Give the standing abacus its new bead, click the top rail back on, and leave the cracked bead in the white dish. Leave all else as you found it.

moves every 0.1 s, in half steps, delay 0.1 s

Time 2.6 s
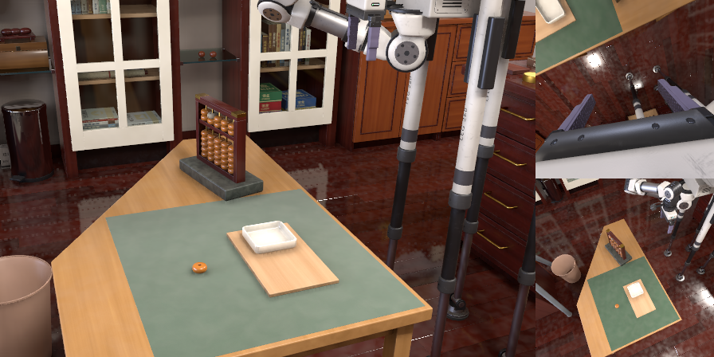C524 R555574595500600499477501597110e507555663

hold
B500501500
B500505500
B500510500
B500515500
B500520500
B500525500
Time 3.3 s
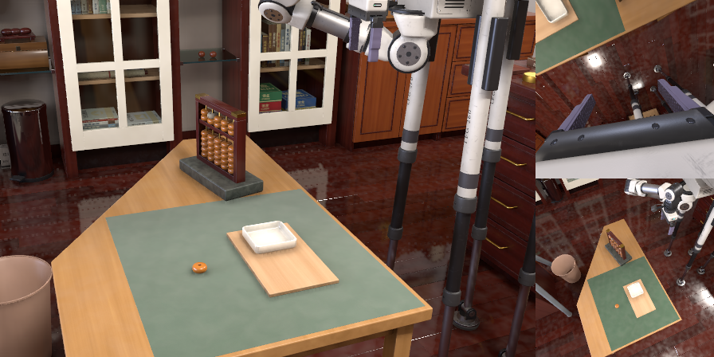C524 R556574592500600499477501597110e508555659

B500529500
B500532500
B500535500
B500537500
B500540501
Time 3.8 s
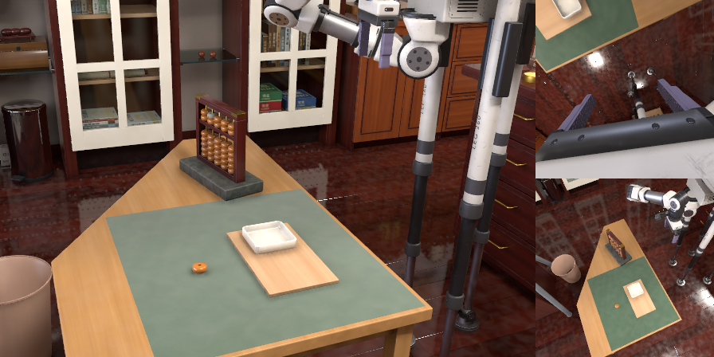C524 R560574576500600499477501597110e512555643

B500542501
B500543500
B500543500
B500543500
B500542500
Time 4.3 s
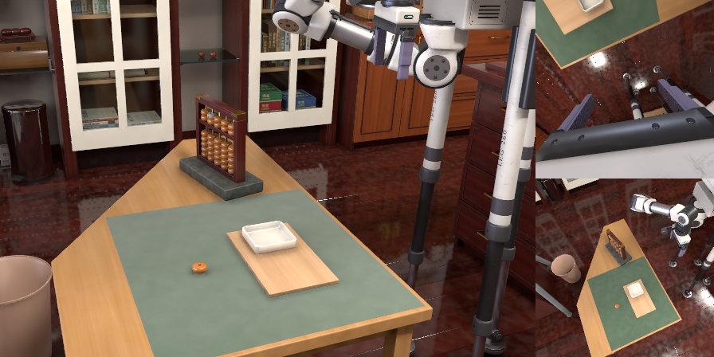C524 R565574554500600499477501597110e517555621

B500541500
B500539500
B500536500
B500534500
B500531500
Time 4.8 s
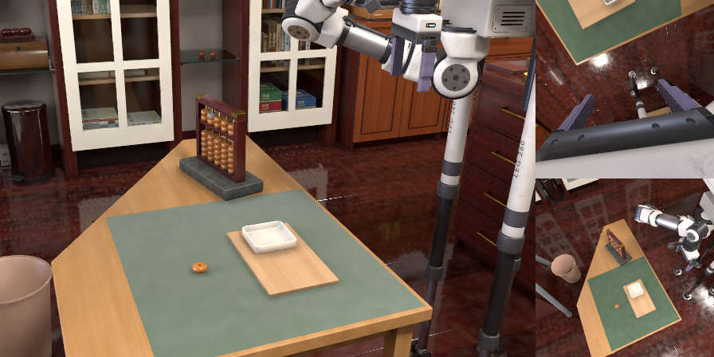C524 R570574533500600499477501597110e522554600

B500527500
B500522500
B500517500
B500513500
B500508501
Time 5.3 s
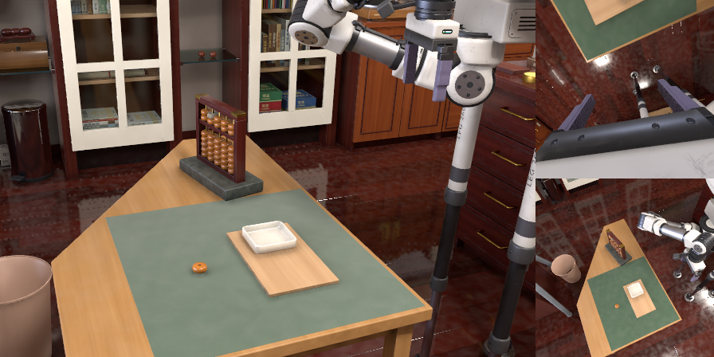C524 R573574519500600499477501597110e525554587

hold
hold
hold
hold
hold
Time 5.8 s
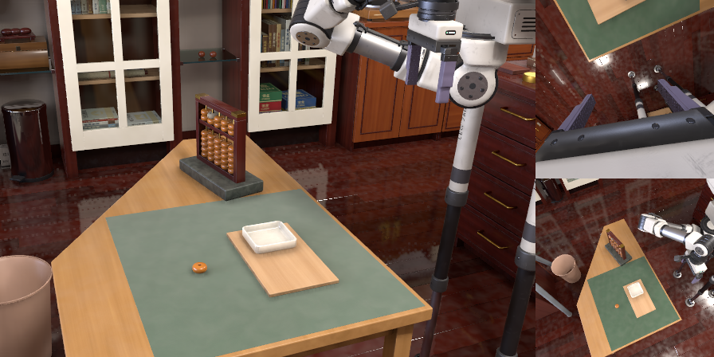C524 R574574518500600499477501597110e526554585

R490500510e506492525
R478500521500500500494e514482554
R458502538500504500500e526476590
R442504552500508500489e541472618
R428508564502518499500e557472629
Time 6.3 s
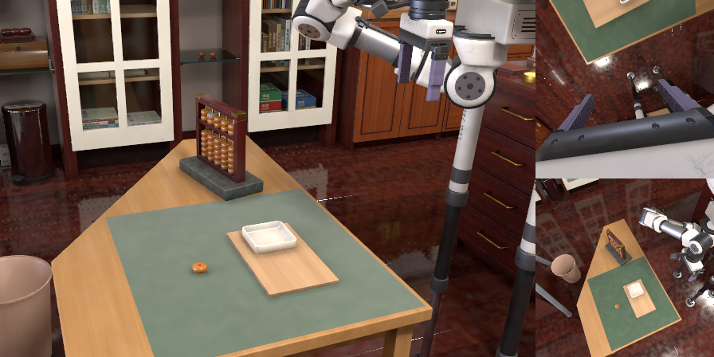C524 R569574522499600499478501597105e529551596

R422514569502526499494e560486620
R420516570500530500500e554506602
R420516570500530500495e559502591
R420514570500530500500e555504576
R420514570501530502495e551504564
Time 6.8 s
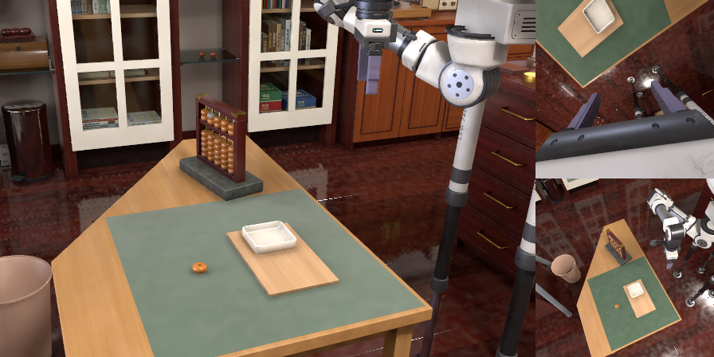C524 R548578540500600500500500600088e544549626

R422518569501530502500e545508552
R422518569500530500494e544502544
R419516569500530500500e539502536
R419516569501530502495
R420516567501530502500
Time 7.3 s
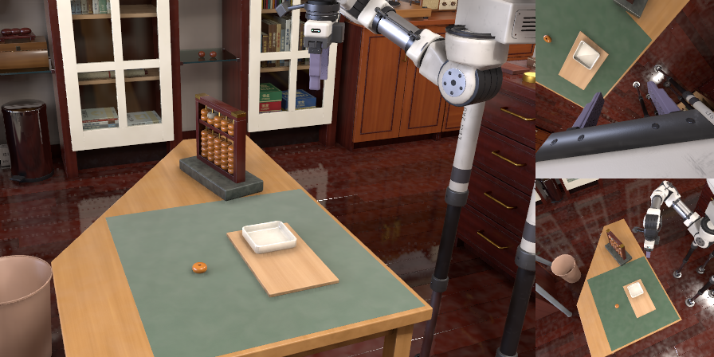C524 R526582559501600500528500596077e556551640

R420516567501532502495e521498515
R419516569501532502500e517494510
R419516569501530502494e506502505
R418518567500530500500e498506501
R419518566500530500495e490508497
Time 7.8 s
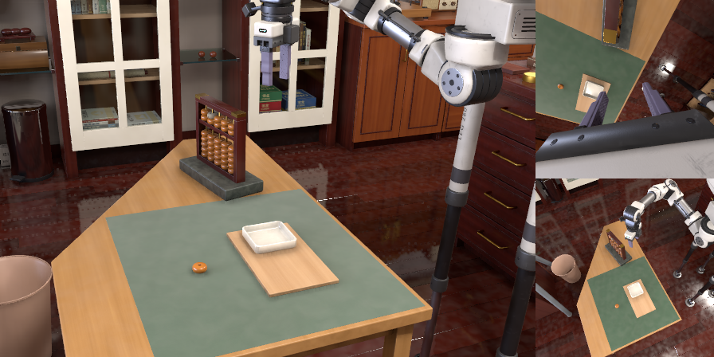C524 R504587578500600500555500584061e561552644

R419516566501530502500
R421516565501530502495
R424516562501528502500
R431514555501524502500
R450512536501518502500
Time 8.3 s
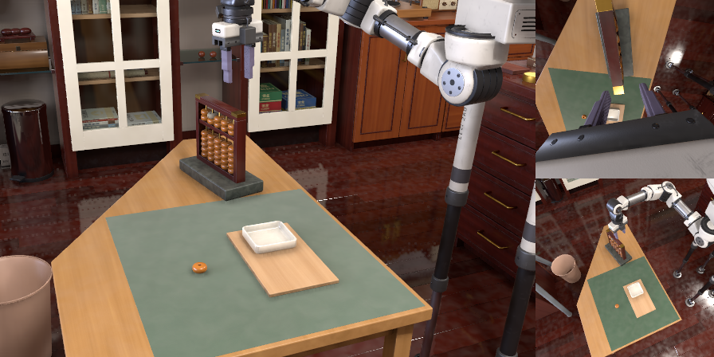C524 R482591596501600500576500565051e557555643

R468508521501512502500
R485502506
R496500501500502500503
R499500498500500500500
hold
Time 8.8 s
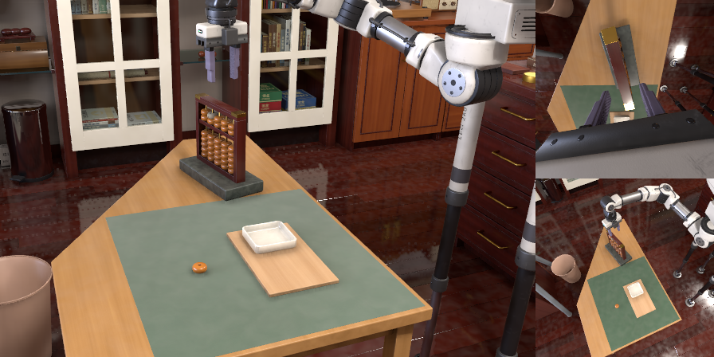C524 R475592602500600500582500558051e554556641

R500500500500500500497
hold
R500500500
R499500498500500500506
hold
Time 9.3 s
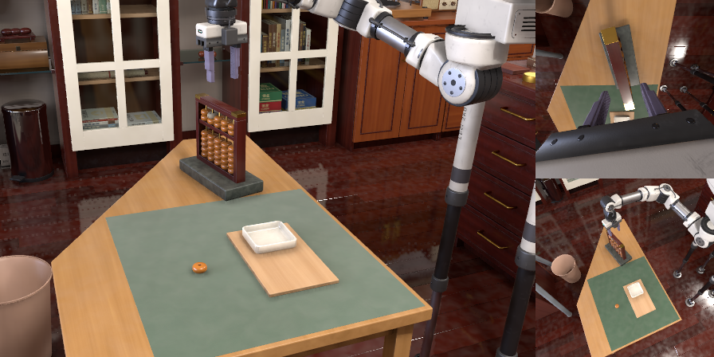C524 R475592602500600500582500558050e554556641

hold
R500512500
R496526501
R491546501500498500500
R490562500
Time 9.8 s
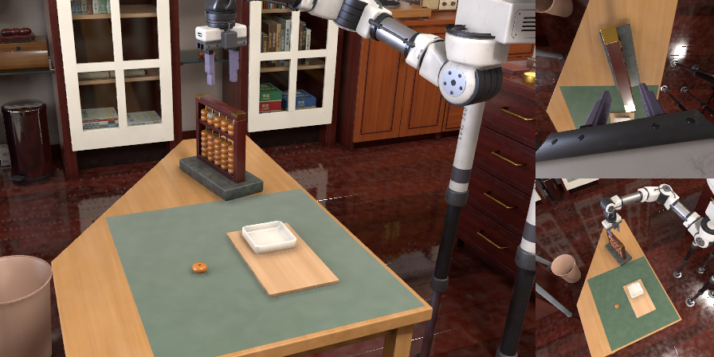C524 R474595602500600500582500558050e554557641

R493562500
R497550500
R499534498
R500522500
hold
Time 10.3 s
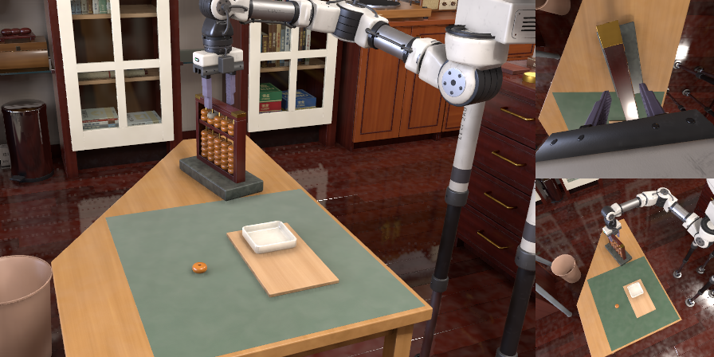C524 R473609602500600500581500558050e553564642

R500502500
R500500500500500500460
R500500500500500500460
R500500500500500500460
hold
R500500500500500500460
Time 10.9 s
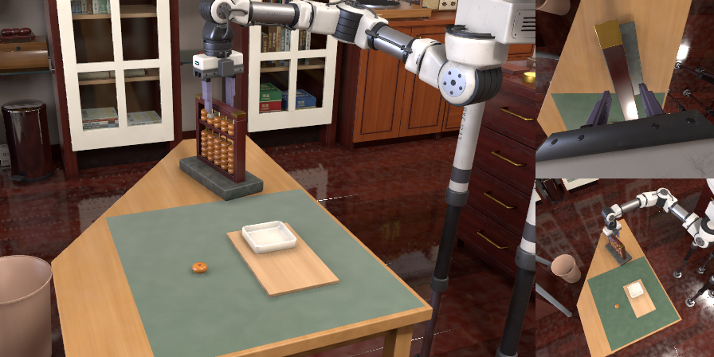C524 R473610602500600500581500558042e553564642

R500500500500500500472
hold
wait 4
R497494500
R497486500
R497470500
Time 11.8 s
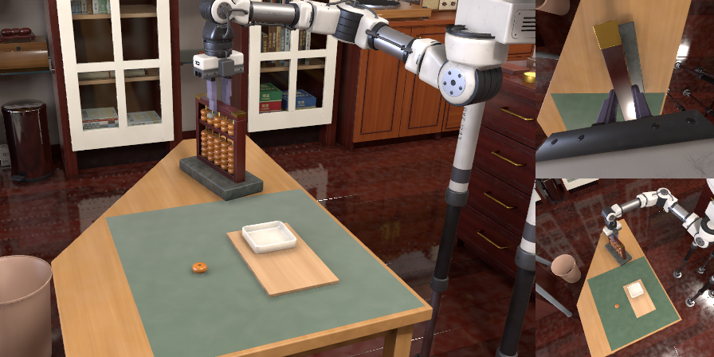C524 R473610603500600500581500558026e553564643

R500458497
R507450493
R518444484
R542456462
R562478443
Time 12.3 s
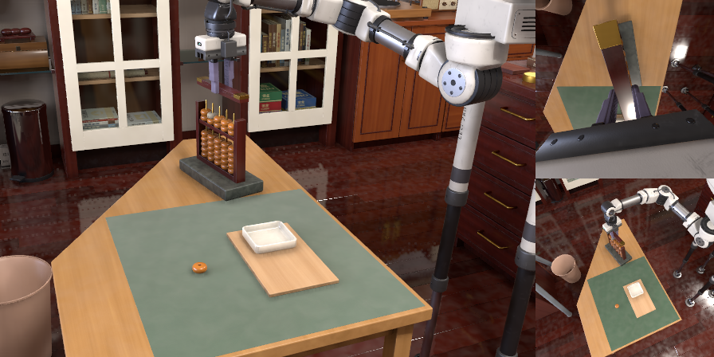C524 R475598600500600500581500558026e553559641

R574492432500500500500
R579498428
R579498425
R578500426
R578504426
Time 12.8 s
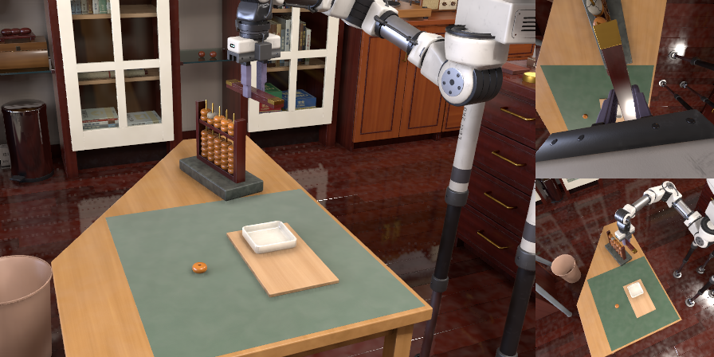C524 R496596581500600500581500558026e559555644

R576514430
R564540441500500500500
R549572455
R532594469
R520602480
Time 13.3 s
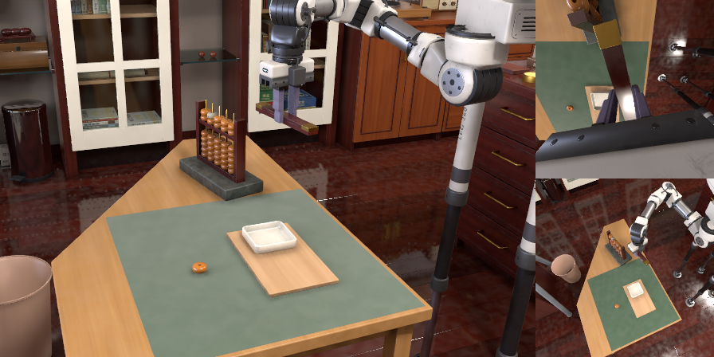C524 R513608566500600500581500558026e558556644

R515604484
R514604485500500500500
R515604487
R515602487
R512596489
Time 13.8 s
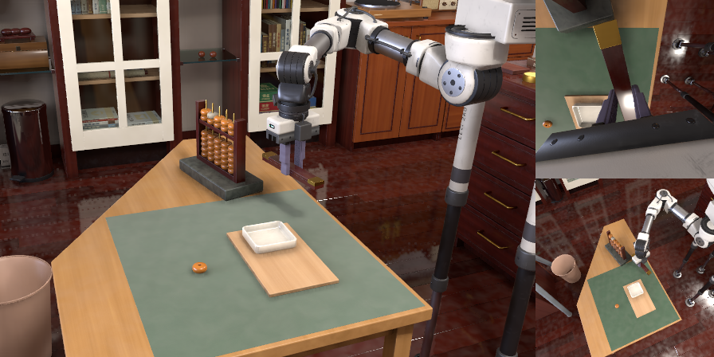C524 R517636562501600500581499558026e554568644

R509586491
R505568496
R503550498
R500532500
R500518500500502500524
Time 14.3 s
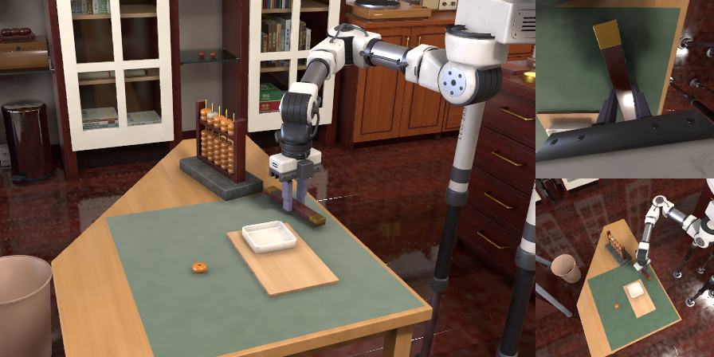C524 R519655560501600500581500558026e551578643

R500508500
hold
hold
hold
hold
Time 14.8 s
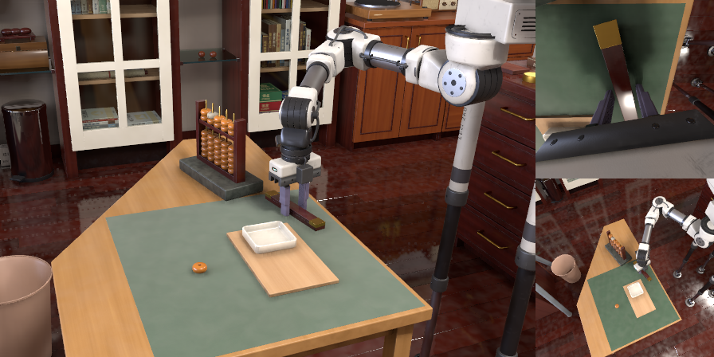C524 R519657560501600500582500557045e551580643

hold
hold
R500486500
R498470501
R498448504
R495432506
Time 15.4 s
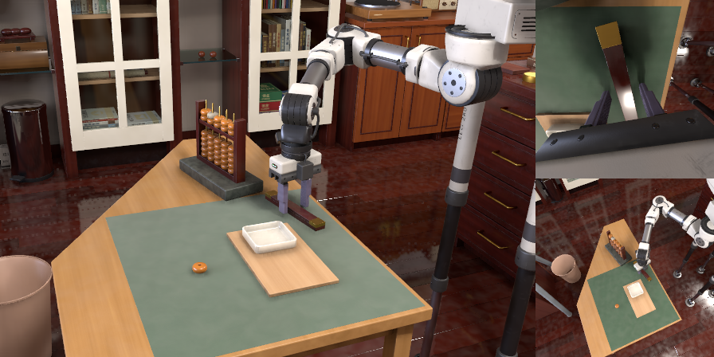C524 R518654560500600500582500557050e551578643

R483418517
R471412528
R464410536
R459410539500498500500
R456410542
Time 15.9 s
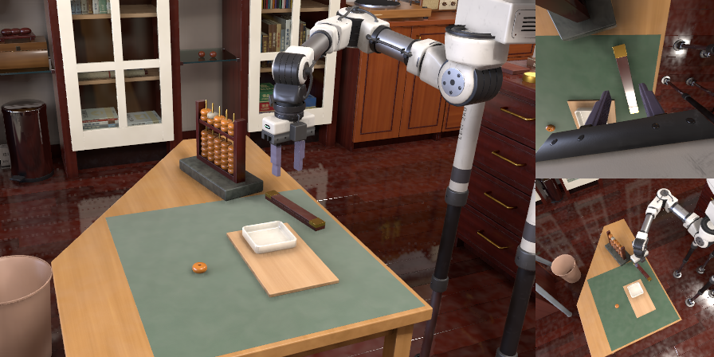C524 R513632566500600500582500557050e556566645

R457412543
R459412542
R456412542
R452420547
R445436554499500498500
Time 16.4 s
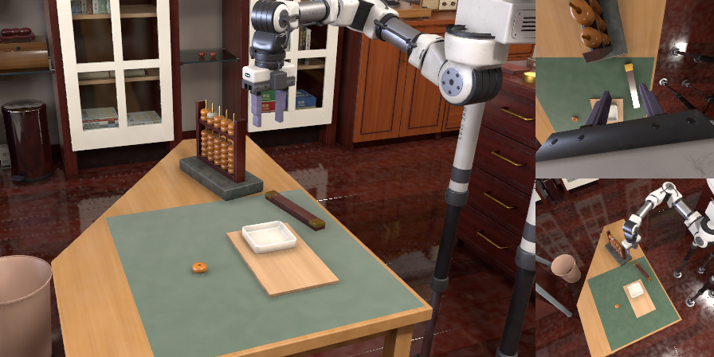C524 R501608577500600500581500558050e560557646

R435468564
R427498570
R424516575
R425522574
R429524569
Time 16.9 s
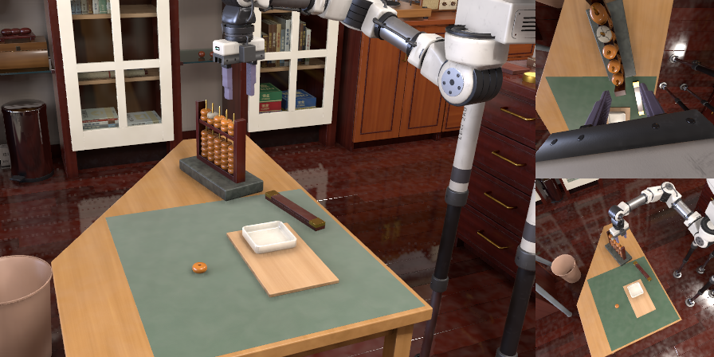C524 R483600594501600499581500558050e558557644

R436522561
R454516546
R471510528
R487506512
hold
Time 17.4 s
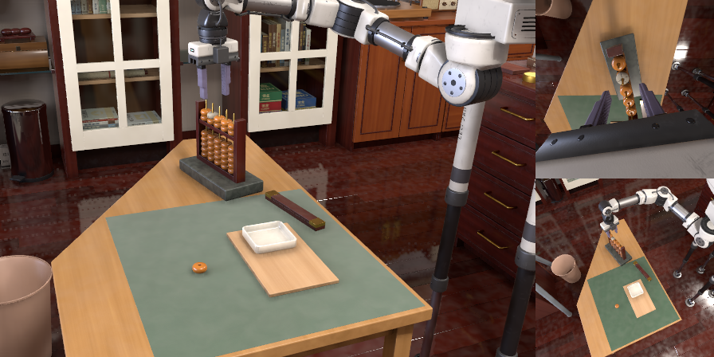C524 R469604609501600500581500558050e552560641

hold
R500500500
R498502501
R498508501
R499518498
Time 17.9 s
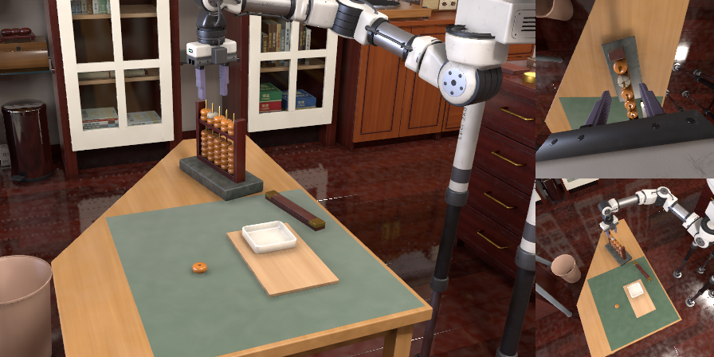C524 R468605609500600500581500558050e552561640

R497534500
R497546500
R497544500
R500534500
R500524500
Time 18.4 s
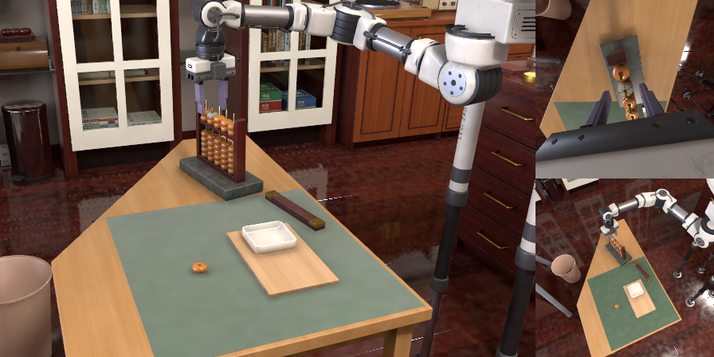C524 R467615609500600500581500558050e552565641

R500514500
R500506500
R500502500
R500500500500500500460
R500500500500500500460
R500500500500500500460
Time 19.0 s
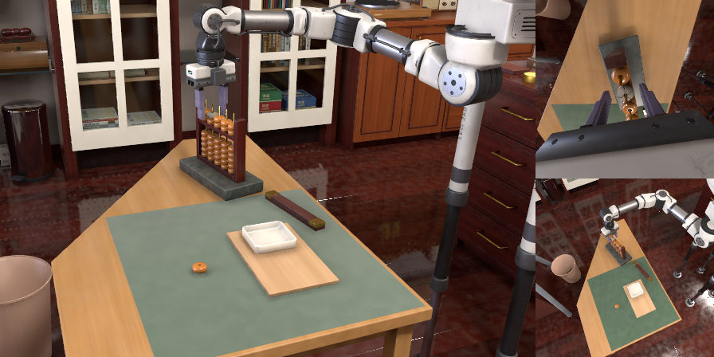C524 R467617609500600500581500558050e552567642

R500500500500500500460
R500500500500500500467
hold
hold
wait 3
R499486498
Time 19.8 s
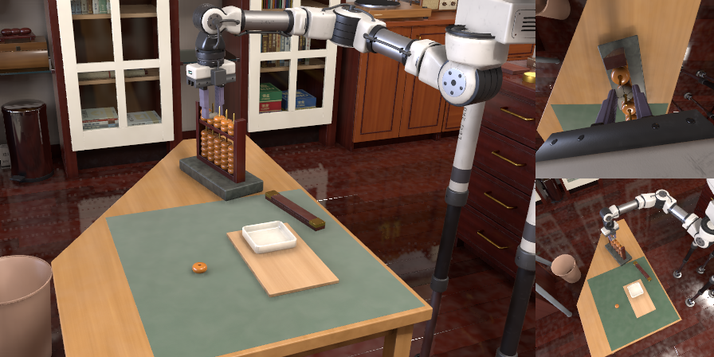C524 R468617609500600500581500558027e552567642

R499472498
R499454498
R499444498
R500438497
R503436488
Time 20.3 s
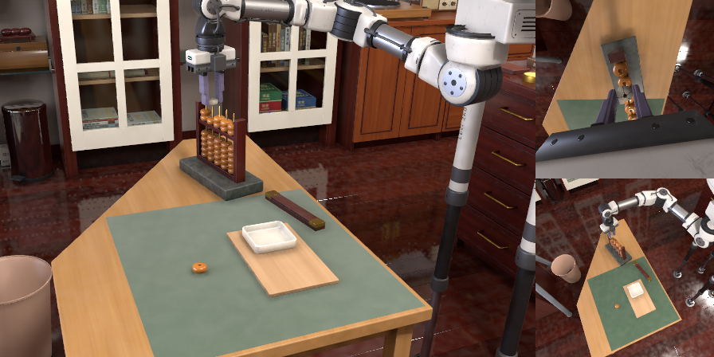C524 R468607609500600500581500558027e552562641

R516450461
R528468430
R537486411
R541498403
R542512401
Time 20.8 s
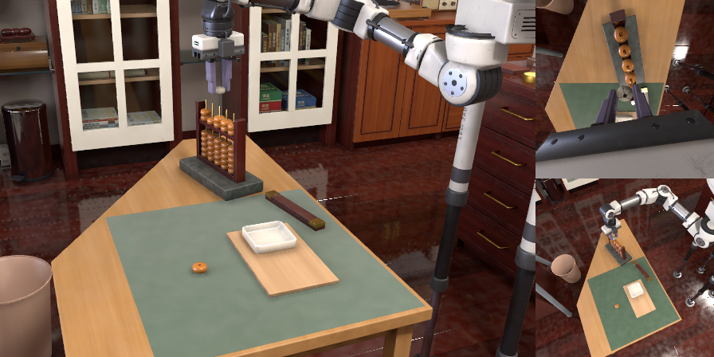C524 R474598593500600500581500558027e551556638

R540526402
R538542409
R535554413500500500500
R535560415
R533562417
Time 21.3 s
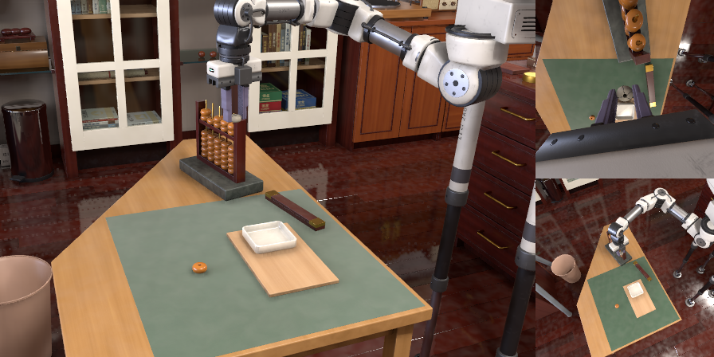C524 R485608568500600500581500558027e547558634

R533562417
R535562418
R535562418
R533562417
R533562417
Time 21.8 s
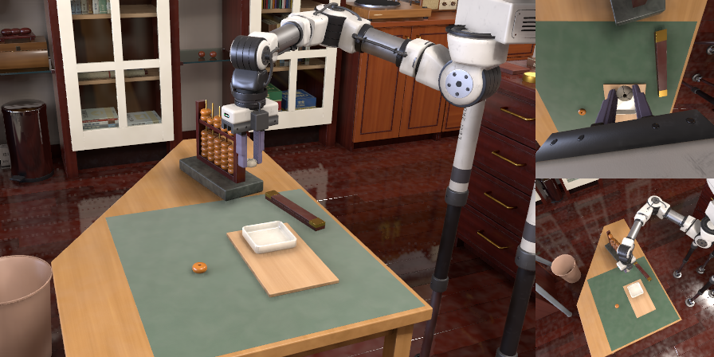C524 R494625545500600500581500558027e539564626

R535562418
R532558422
R528552430500500500500
R521538450
R512522469
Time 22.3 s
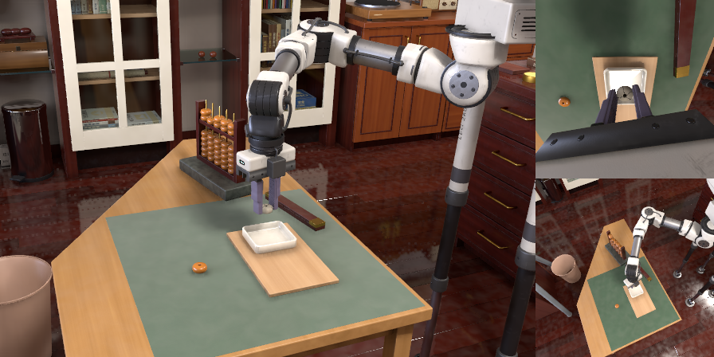C524 R503641525501600500581499558027e529571612

R507510485
hold
hold
hold
hold
R501514502
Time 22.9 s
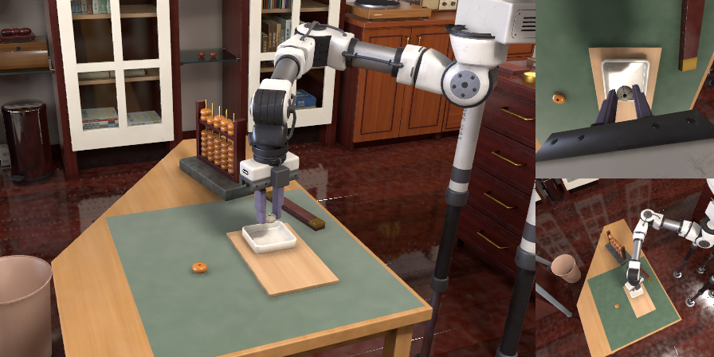C524 R504642522501600500581500558027e528572609

R501528502
R501540502
R500546500501500502500
R500538500
R500524500500500500514
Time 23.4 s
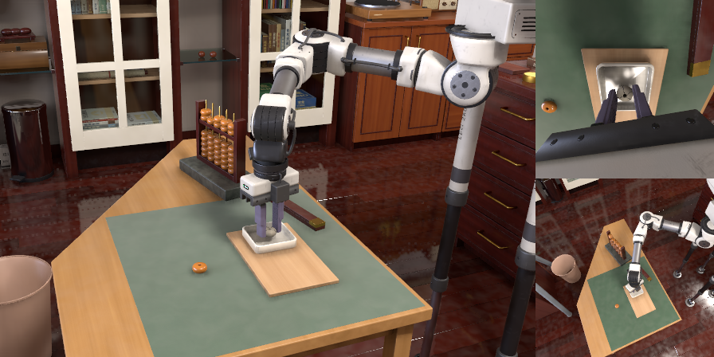C524 R504652522500600500581500558027e527576608

R500510500500500500513
hold
hold
hold
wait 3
R500488500
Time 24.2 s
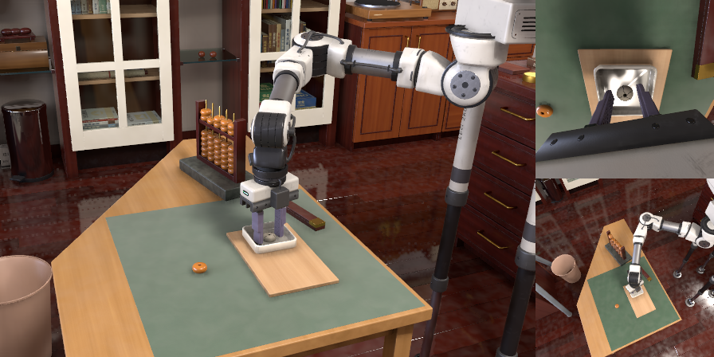C524 R504654522500600500581500558040e527577608

R500474500
R499456498
R493444493500500500504
R470452475
R447472454
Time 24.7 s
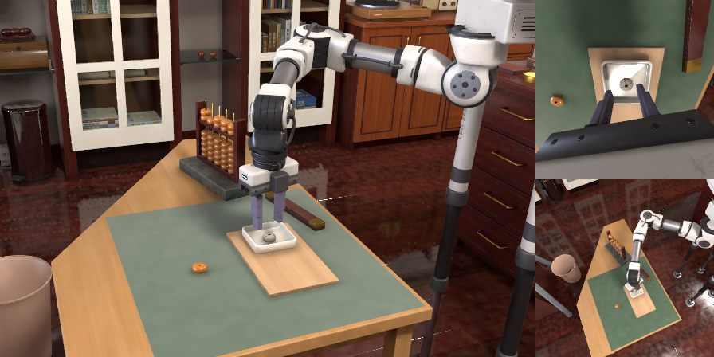C524 R503643521500600500581500558040e527573608

R435494444
R427508440500500500503
R423514438
R424514436498500501500
R431514442
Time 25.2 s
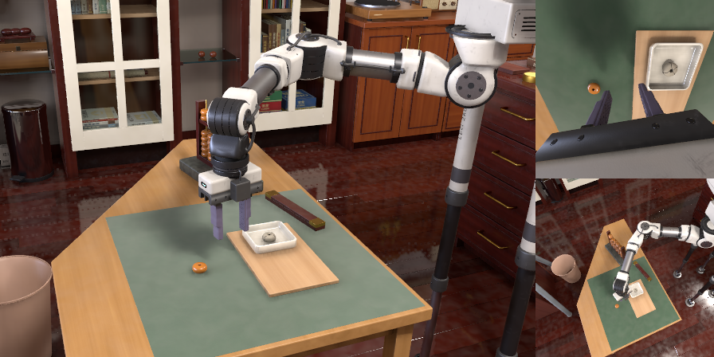C524 R484643505501600501581499558048e522574589

R439512450
R457510464
R472506478500500500506
R486502491
hold
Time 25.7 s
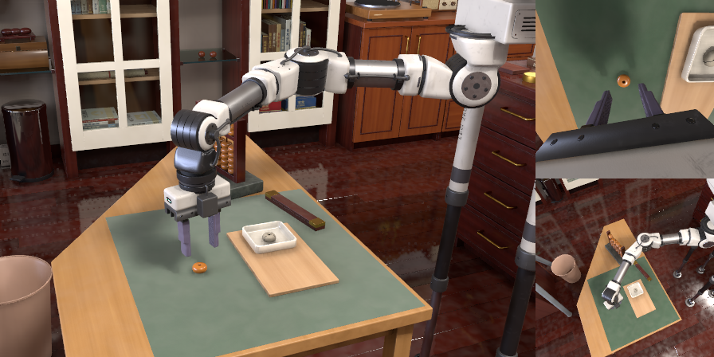C524 R472645495501600500581499558048e521579571

hold
R500500500500500503497
hold
R498500501500500500500
R498500501500500500507
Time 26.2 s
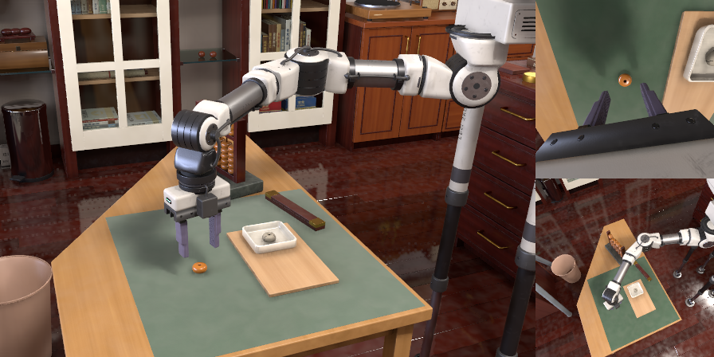C524 R472645495500600500581500558054e521579570

hold
hold
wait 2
R500514503
R499528506
R499542506
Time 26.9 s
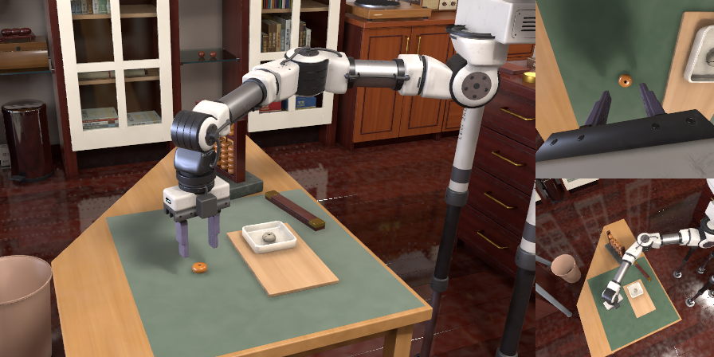C524 R471646495500600500581500558051e521579570

R498548504
R500540503
R501524502
R500510500
hold
